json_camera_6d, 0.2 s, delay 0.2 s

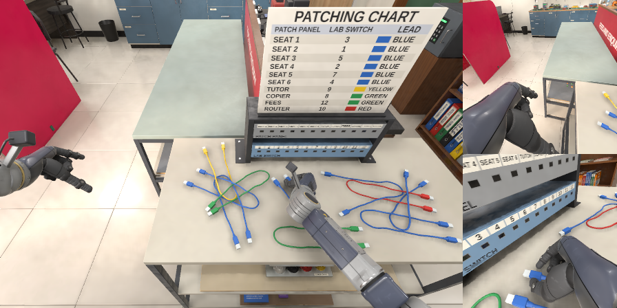R 217 93 812, -32 3 95, 89 -34 31, 9, tips 15 29 124, 16 64 125, 6 43 74, -10 40 66, -21 39 59. L -368 43 552, 45 37 81, 53 62 -58, 72, tips 15 12 123, 15 -106 124, 6 -44 74, -10 -40 66, -21 -39 60. Base. Head 0 47. Camera 1494, 0 -68 -73
{"right": {"position": [0.217, 0.093, 0.812], "rotation": [-0.328, -0.941, -0.086, 0.889, -0.338, 0.310], "gripper": 0.009, "thumb": [0.015, 0.029, 0.124], "index": [0.016, 0.064, 0.125], "middle": [0.006, 0.043, 0.074], "ring": [-0.010, 0.040, 0.066], "little": [-0.021, 0.039, 0.059]}, "left": {"position": [-0.368, 0.043, 0.552], "rotation": [0.719, -0.690, -0.082, 0.531, 0.622, -0.576], "gripper": 0.072, "thumb": [0.015, 0.012, 0.123], "index": [0.015, -0.106, 0.124], "middle": [0.006, -0.044, 0.074], "ring": [-0.010, -0.040, 0.066], "little": [-0.021, -0.039, 0.060]}, "base": [0.000, 0.000, 0.000], "head": [-0.001, 0.820]}

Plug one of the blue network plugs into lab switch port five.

{"right": {"position": [0.216, 0.097, 0.818], "rotation": [-0.328, -0.941, -0.088, 0.889, -0.339, 0.309], "gripper": 0.002, "thumb": [0.015, 0.034, 0.125], "index": [0.017, 0.056, 0.126], "middle": [0.006, 0.043, 0.075], "ring": [-0.010, 0.040, 0.067], "little": [-0.021, 0.039, 0.060]}, "left": {"position": [-0.368, 0.044, 0.551], "rotation": [0.719, -0.690, -0.083, 0.531, 0.623, -0.575], "gripper": 0.072, "thumb": [0.015, 0.012, 0.123], "index": [0.015, -0.106, 0.124], "middle": [0.006, -0.044, 0.074], "ring": [-0.010, -0.040, 0.067], "little": [-0.021, -0.039, 0.060]}, "base": [0.000, 0.000, 0.000], "head": [-0.004, 0.819]}
